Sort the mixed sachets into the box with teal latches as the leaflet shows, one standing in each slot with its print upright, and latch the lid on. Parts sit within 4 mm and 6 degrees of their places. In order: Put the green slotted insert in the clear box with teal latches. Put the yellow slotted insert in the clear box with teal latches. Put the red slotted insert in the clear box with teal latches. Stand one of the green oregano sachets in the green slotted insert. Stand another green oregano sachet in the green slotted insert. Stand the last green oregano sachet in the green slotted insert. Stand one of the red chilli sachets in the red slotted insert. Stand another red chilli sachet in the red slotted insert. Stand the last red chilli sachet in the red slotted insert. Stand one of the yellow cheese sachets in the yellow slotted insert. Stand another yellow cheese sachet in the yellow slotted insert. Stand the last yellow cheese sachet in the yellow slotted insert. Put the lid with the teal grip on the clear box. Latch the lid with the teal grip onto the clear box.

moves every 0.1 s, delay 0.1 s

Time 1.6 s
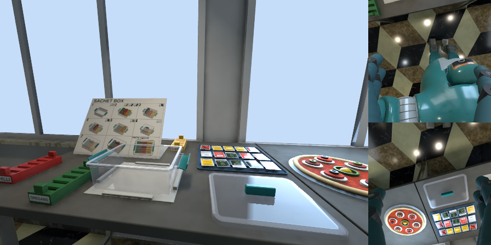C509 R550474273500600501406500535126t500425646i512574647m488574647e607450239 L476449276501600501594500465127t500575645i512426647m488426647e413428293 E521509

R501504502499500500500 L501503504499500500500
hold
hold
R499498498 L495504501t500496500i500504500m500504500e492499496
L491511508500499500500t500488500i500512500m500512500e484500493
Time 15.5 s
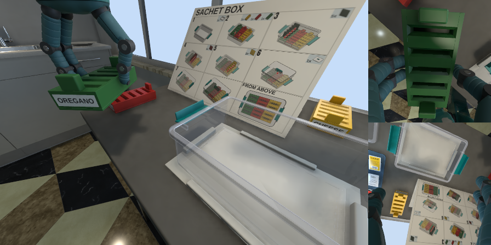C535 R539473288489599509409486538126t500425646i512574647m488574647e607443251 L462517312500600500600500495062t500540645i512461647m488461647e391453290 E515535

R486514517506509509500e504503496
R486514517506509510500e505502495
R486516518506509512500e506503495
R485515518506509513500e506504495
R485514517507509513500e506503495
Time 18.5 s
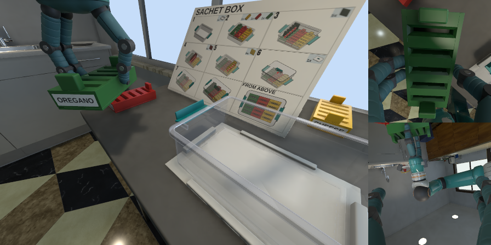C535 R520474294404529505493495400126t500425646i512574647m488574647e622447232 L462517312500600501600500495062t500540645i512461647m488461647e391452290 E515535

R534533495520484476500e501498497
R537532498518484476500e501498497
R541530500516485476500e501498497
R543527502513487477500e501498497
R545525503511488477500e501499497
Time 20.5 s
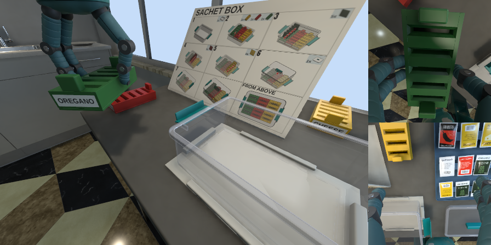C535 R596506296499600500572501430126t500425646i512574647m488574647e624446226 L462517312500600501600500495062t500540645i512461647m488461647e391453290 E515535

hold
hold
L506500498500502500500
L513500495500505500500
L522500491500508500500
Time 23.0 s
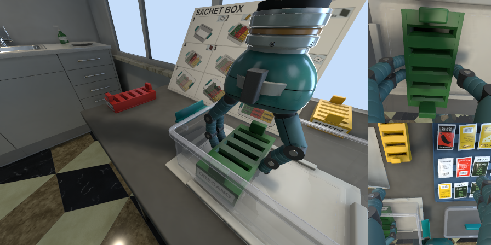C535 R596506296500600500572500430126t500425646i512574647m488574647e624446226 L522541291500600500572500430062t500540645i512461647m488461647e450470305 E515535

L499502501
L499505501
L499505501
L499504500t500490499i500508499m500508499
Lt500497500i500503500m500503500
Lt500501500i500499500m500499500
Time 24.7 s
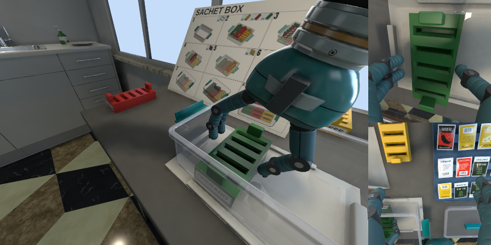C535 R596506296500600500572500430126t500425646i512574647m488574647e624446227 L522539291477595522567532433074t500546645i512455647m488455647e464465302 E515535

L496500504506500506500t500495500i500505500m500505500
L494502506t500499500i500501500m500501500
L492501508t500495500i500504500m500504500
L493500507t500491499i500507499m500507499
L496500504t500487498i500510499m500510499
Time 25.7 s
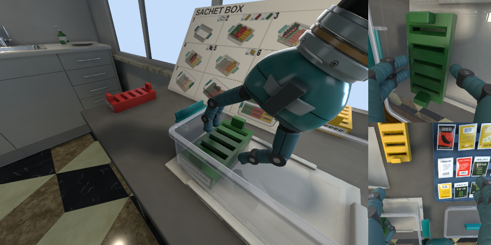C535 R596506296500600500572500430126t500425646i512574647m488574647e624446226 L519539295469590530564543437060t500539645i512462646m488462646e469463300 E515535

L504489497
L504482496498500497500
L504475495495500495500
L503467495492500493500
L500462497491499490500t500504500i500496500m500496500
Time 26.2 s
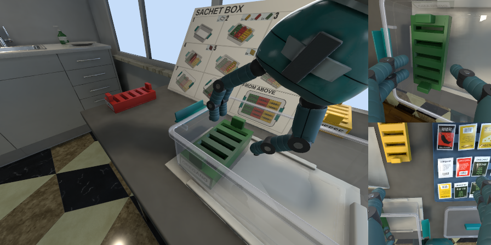C535 R596506296500600500572500430126t500425646i512574647m488574647e624446226 L521529293474593526566537435060t500539645i512462646m488462646e468459300 E515535

L486466506490497485500t500513500i500487500m500488500
L470473516488495482500t500519500i500481500m500481500
L457476523487492478500
L451476525486491476500t500509500
L448475527485491475500
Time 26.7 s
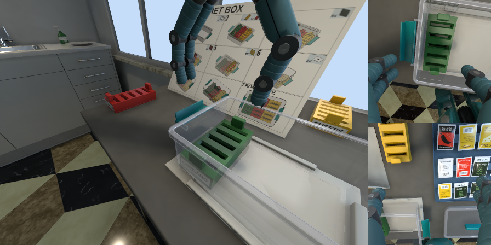C535 R596506296500600500572500430126t500425646i512574647m488574647e624446226 L508513299505600506578499437096t500557645i512444647m488444647e437455305 E515535

L448475528484491475500
L448475529483491476500i500499500
L450477528483492478500e437504463
L455479525484493480500
L462482521487494483500
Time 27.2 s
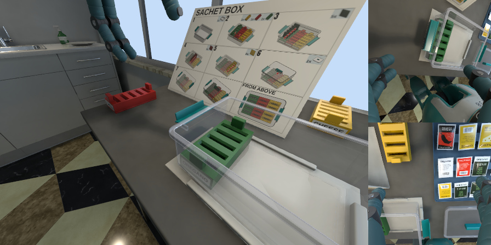C535 R596506296500600500572500430126t500425646i512574647m488574647e624446226 L482500312548586482575449458100t500559646i512442647m488442646e390460291 E515535

L470487517489496487500
L477489513491497489500
L484492509493498492500
L489496506496498495500
L495498503498499498500
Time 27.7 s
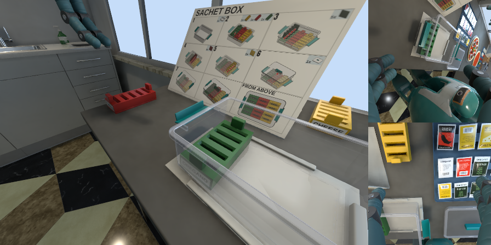C535 R596507296500600500572500430126t500425646i512574647m488574647e624446226 L469493319567569473564428473100t500559646i512442647m488442646e379462281 E515535

hold
hold
hold
hold
hold
L503502498502503500500t500491500i500509500m500509500
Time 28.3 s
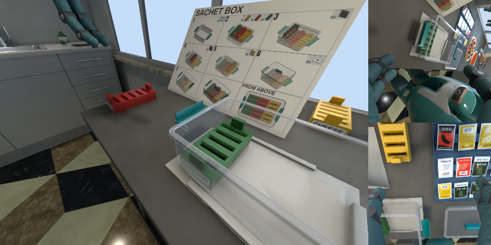C535 R596507296500600500572500430126t500425646i512574647m488574647e624446226 L468493320568568472563427474100t500559646i512442647m488442646e379462281 E515535

L506504497504505501500t500487500i500512500m500512500
L510506496507509502500i500512500m500512500
L514507494510512502500t500494500i500512500m500512500
L518510492514516503500t500497500i500512500m500512500
L521512490517519503500t500496500i500512500m500512500
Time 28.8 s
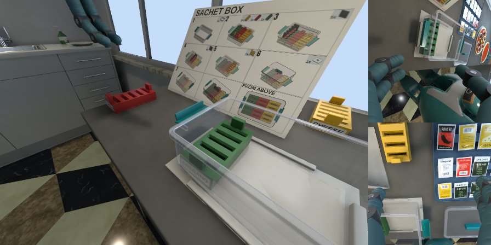C535 R596507296500600500572500430126t500425646i512574647m488574647e624446226 L472495318563572471560432459075t500547646i512456647m488456646e382463284 E515535

L524513489518522503500t500493500i500512500m500512500
L525514488519523504500t500491500i500511500m500511500
L526515487520523504500t500489500i500505500m500505500
L526515487520524504500t500488500i500505500m500504500e523499515
L526515487519525504500t500499500i500502500
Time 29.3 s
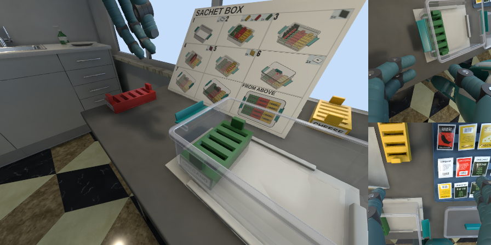C535 R596507296500600500572500430126t500425646i512574647m488574647e624446226 L486504312545587477536460416047t500535646i512472647m488472647e392466292 E515535

L526514487517526505500t500496499i500506499m500506499
L526515487515527506500i500501500m500501500
L526515488512527507500t500492498i500503499m500503499
L526515488510528508500t500498500i500499500m500499500
L526515488510528508500t500499500i500501500m500501500
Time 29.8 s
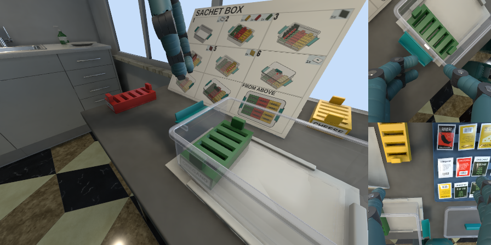C535 R596506296500600500572500430126t500425646i512574647m488574647e624446226 L499512305525596485492487401035t500528644i512476646m488476646e409467301 E515535

L526515488510528508500t500495499i500504499m500504499
L526515488510528508500t500499500i500500501m500500501
L524514488509527507500t500500501i500497501m500497501
L522513489508524506500
L517515492507518505500i500498500m500498500
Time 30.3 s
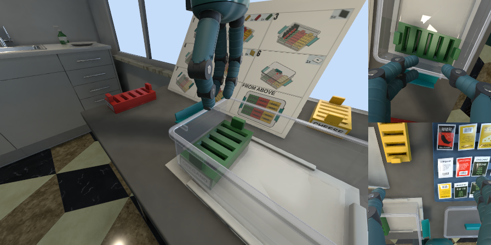C535 R596507296500600500572500430126t500425646i512574647m488574647e624446226 L512520299505600494444498417034t500526645i512476647m488476647e433467306 E515535

L512519494505513504500
L506525497503507502500
L502528500
L500526500
L499519500
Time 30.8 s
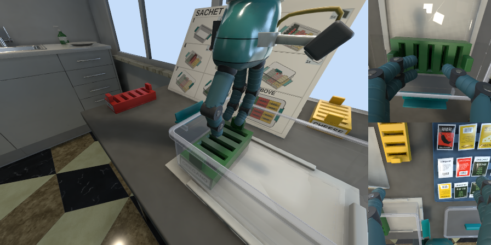C535 R596507296500600500572500430126t500425646i512574647m488574647e624446226 L516532297500600500432500427036t500527645i512474647m488475647e442471305 E515535

L500510500
hold
hold
hold
L499505499500501500500
L498510499
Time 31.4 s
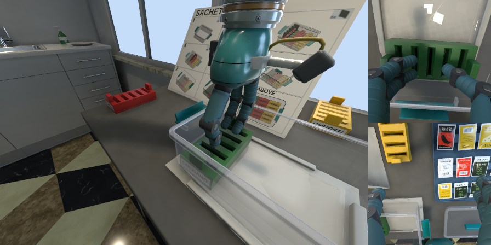C535 R596506296500600500572500430126t500425646i512574647m488574647e624446226 L516536297500600500432500427036t500527645i512474647m488475647e442474305 E515535

L499511500
L500508500
hold
L500502500
L501502499500501500500
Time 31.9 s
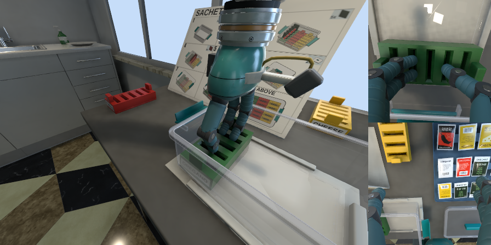C535 R596506296500600500572500430126t500425646i512574647m488574647e624446226 L516540297500600500431500428035t500526645i512475647m488475646e442476305 E515535

L502502498
L502501498500502500500
L502502498t500502500
hold
L501501499t500502501
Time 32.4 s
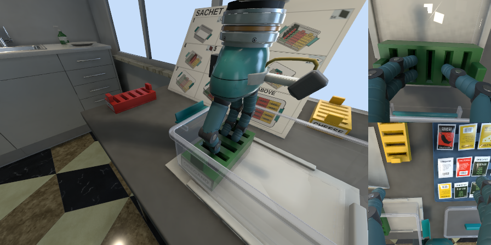C535 R596507296500600500572500430126t500425646i512574647m488574647e624446226 L517540297500600501429500429034t500526645i512475646m488475646e443476305 E515535

L500497500i500499501m500499501
L499493500t500502501i500498501
L499490500i500499500
L500491500t500499500
L500495500i500501500
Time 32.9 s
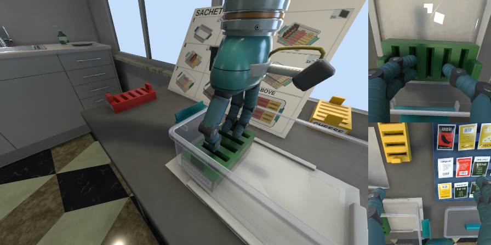C535 R596506296500600500572500430126t500425646i512574647m488574647e624446226 L517537297500600501429501429037t500528646i512474647m488474647e443475305 E515535

hold
hold
hold
L500504500
L499509500
L499510500
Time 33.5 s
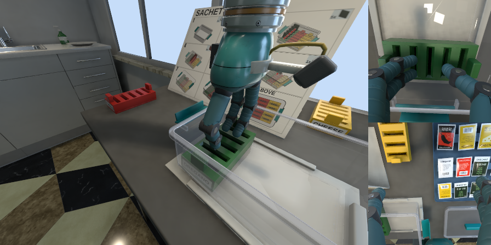C535 R596506296500600500572500430126t500425646i512574647m488574647e624446226 L517538297500600501429500429036t500527646i512475647m488474647e443474305 E515535

L500508500
hold
L500502500t500501500
L500502501
L501502503m500500499
L501502504
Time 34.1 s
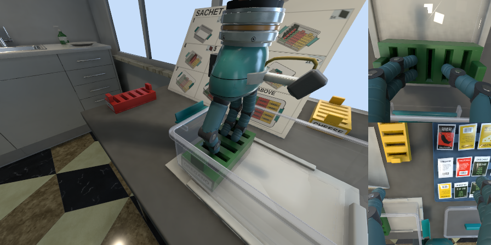C535 R596507296500600500572500430126t500425646i512574647m488574647e624446226 L517540297500600501429501429035t500526646i512475647m488475647e443476305 E515535

L500502504t500501500i500499500
Li500498500m500498500
L499500502
L500493501i500497500m500498501
L500484501m500498501
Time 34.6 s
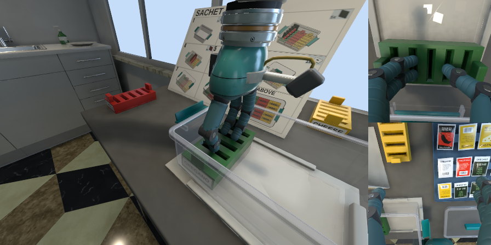C535 R596507296500600500572500430126t500425646i512574647m488574647e624446227 L517540298500600500429500429035t500527645i512475646m488475646e443476305 E515535

L501472500i500499500m500500501
L500465500499500500500t500504500i500496500m500496500
L496466501498496499500t500513500i500488500m500488500
L490472504496490497500t500520500i500480500m500480500
L484479507494482495500t500525500i500475500m500475500
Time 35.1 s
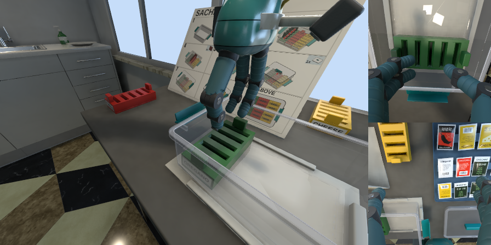C535 R596506296500600500572500430126t500425646i512574647m488574647e624446226 L517527298501600500430500429041t500529646i512471647m488472647e441468306 E515535

L479484510492476494500t500520500i500479500m500479500
L475485511490473493500m500487499
L474485512490472492500
L473485512490471492500
L473485512490471492500
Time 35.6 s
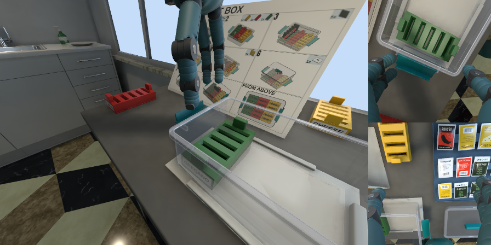C535 R596506296500600500572500430126t500425646i512574647m488574647e624446226 L507517302514598489462495408098t500558646i512443647m488443647e422467304 E515535

L473484512489471492500
L473485512488472493500e459495485
L473485512486473494500t500501500
L474485512483474495500
L474484513481475496500
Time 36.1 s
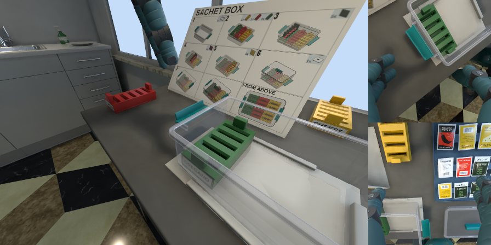C535 R596506296500600500572500430126t500425646i512574647m488574647e624446227 L491507309537591482517474405100t500559646i512442647m488442647e400466297 E515535

L474485513480475497500
L474486513480476497500
L474486512480477496500
L475487511481478496500
L477487510483479497500
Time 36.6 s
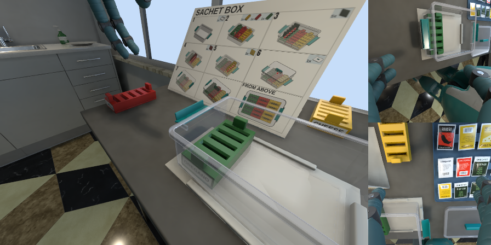C535 R596506296500600500572500430126t500425646i512574647m488574647e624446226 L478499315554579472552442437101t500559646i512442647m488442647e386464288 E515535

L482490508486483498500
L486492506488487498500
L490495505492491498500
L493497503495494499500
hold
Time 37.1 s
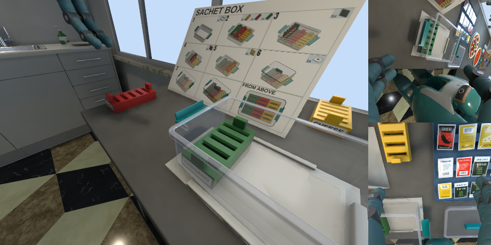C535 R596506296500600500572500430126t500425646i512574647m488574647e624446226 L469493319566569471562428470101t500559646i512442647m488442647e379463282 E515535

L499499501499499500500
hold
hold
R500505507t500504500i500496500m500496500
R500511515t500512500i500488500m500488500
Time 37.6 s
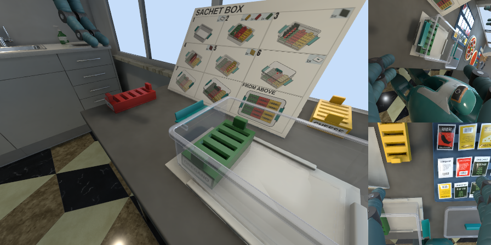C535 R596506296500600500572500430126t500425646i512574647m488574647e624446226 L468493320568568472563427474101t500559646i512442647m488442647e379462281 E515535

R500520526t500512500
R501526534t500510499i500489499m500489499
R501531540t500507500i500489500m500489500
R500532543500501500500t500506500i500489500m500489500
R500531540t500505500i500495500m500495500 L500500500
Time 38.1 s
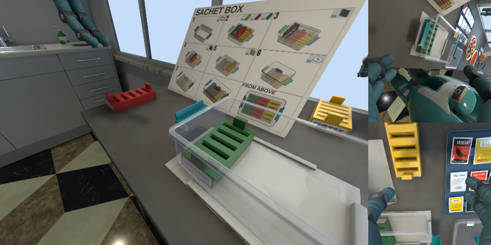C535 R597515308500600499572500430103t500439646i512559647m488559647e619453240 L468493320567568472563427474101t500559646i512442647m488442647e379462281 E515535

R500528536t500506500i500496500m500496500
R501520527501500499500t500507500i500496500m500496500
R500513518t500499500
R500506509t500508501i500489500m500489500
Rt500503500i500499500m500499500
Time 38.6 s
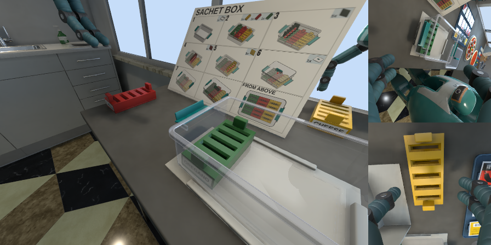C535 R596530327500600499571500430084t500448646i512549647m488549647e607462254 L468493320567568472563427474101t500559646i512442647m488442647e379462281 E515535

R501500500t500502500i500499500m500499500
Rt500500499i500504500m500504500
R500501500
R500508501
R500515501
